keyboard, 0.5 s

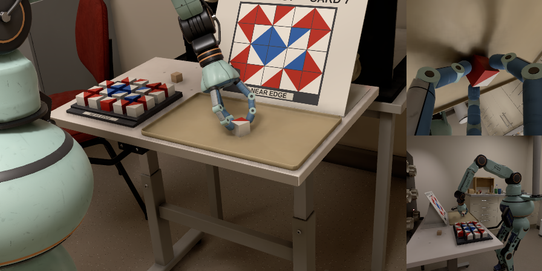R 25 565 1174, 29 85 -44, 45 -53 -72, 33, tips 0 -13 146, 27 15 147, -26 15 147. Base. Camera 1312, -4 45 89, 100 9 0

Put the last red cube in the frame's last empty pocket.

> a2 r26 w2 z11 thumb 0 -17 0 index -1 0 0 middle 2 -1 0
